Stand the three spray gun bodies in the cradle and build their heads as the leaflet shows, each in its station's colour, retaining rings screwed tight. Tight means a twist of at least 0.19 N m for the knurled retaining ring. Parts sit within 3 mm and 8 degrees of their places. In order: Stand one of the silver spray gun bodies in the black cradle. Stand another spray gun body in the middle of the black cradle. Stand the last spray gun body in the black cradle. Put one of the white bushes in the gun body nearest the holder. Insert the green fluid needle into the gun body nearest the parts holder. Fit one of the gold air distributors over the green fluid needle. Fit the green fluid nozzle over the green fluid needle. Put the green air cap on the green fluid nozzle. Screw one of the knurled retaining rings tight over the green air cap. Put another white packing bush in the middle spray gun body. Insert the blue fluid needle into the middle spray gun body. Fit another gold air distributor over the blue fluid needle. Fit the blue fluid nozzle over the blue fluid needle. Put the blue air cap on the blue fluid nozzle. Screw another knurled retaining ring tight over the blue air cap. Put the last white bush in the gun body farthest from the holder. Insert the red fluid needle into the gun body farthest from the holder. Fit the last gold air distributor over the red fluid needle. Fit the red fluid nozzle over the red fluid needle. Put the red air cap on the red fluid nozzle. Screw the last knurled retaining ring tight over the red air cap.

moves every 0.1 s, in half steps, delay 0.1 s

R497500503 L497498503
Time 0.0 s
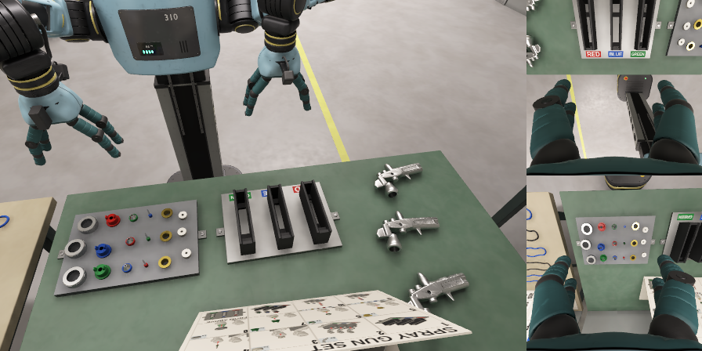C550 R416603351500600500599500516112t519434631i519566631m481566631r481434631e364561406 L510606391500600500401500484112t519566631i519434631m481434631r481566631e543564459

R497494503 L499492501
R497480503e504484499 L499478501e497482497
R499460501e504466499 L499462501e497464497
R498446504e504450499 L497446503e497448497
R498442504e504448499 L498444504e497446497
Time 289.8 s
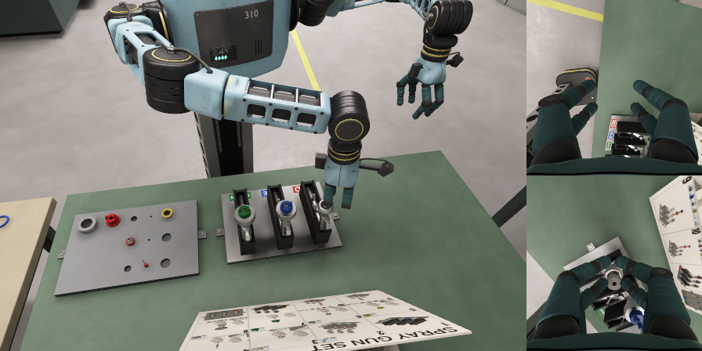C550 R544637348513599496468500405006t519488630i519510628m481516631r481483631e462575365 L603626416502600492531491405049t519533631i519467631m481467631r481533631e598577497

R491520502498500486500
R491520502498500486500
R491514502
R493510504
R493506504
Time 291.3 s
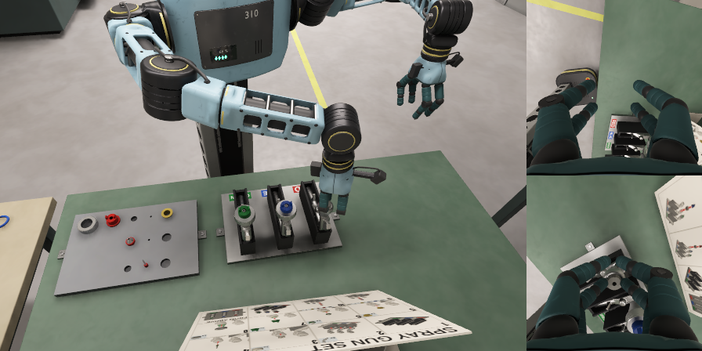C550 R543643348514599497468502405006t519488630i519510628m481516631r481483631e461578364 L603626416502600492531491405049t519533631i519467631m481467631r481533631e598577497

hold
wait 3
Rt500499500i500501500m500493498r500507497
Rt500494501i500507502m500500499r500501499
Rt500488501i500514502m500507500r500494499
Rt500487501i500515502m500509500r500491500
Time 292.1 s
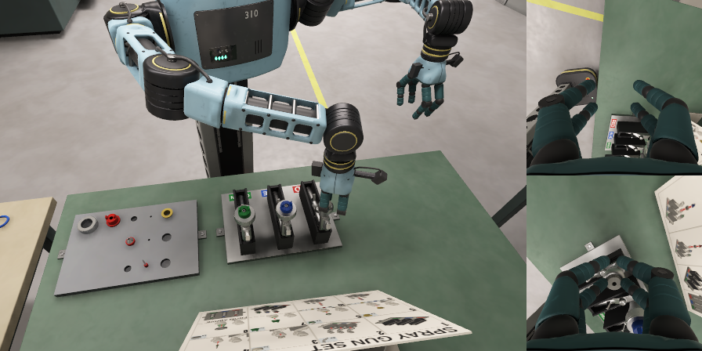C550 R543643348513599497468501405012t519485630i519513629m481517631r481482631e461578365 L603626416502600492531491405049t519533631i519467631m481467631r481533631e598577497

Rm500510500r500491500
Rm500505501r500495501
Rm500502500
hold
R497492503
R497482503
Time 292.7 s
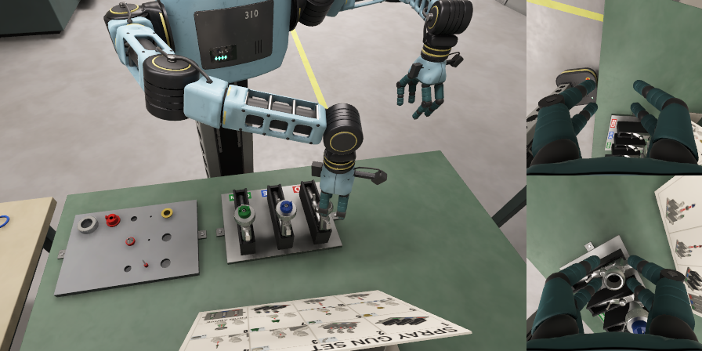C550 R543644348513599497468501405036t519474631i519526631m481526631r481474631e461578365 L603626416502600492531491405049t519533631i519467631m481467631r481533631e598577497

R496464501
R496444501
R496438501
R497446503
R497464503
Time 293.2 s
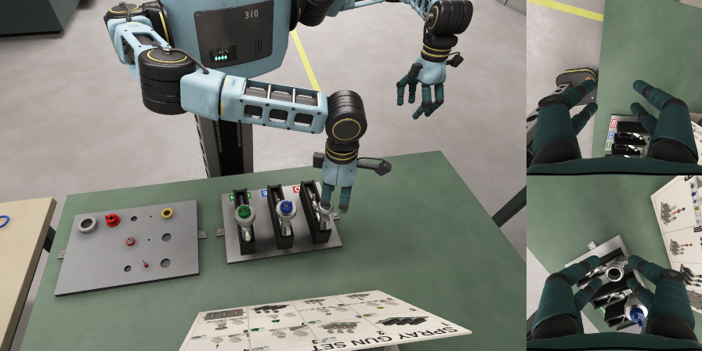C550 R543635348513599497468501405036t519474631i519526631m481526631r481474631e461574365 L603626416502600492531491405049t519533631i519467631m481467631r481533631e598577497

hold
hold
R497498500
hold
hold
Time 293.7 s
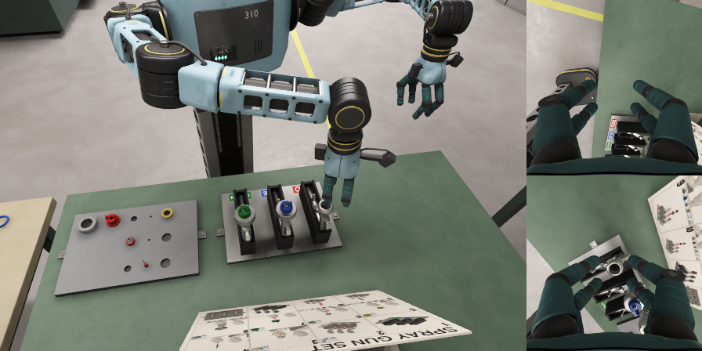C550 R543631349513599497468501405036t519474631i519526631m481526631r481474631e461572365 L603626416502600492531491405049t519533631i519467631m481467631r481533631e598577497

hold
Rt500498501i500502501m500502501r500498500
Rt500489503i500512503m500512503r500489502
Rt500476503i500526503m500526503r500474502
Rt500467500i500534500m500534500r500466500
Rt500473498i500530498m500530498r500470498
Rt500483497i500519497m500519497r500481497
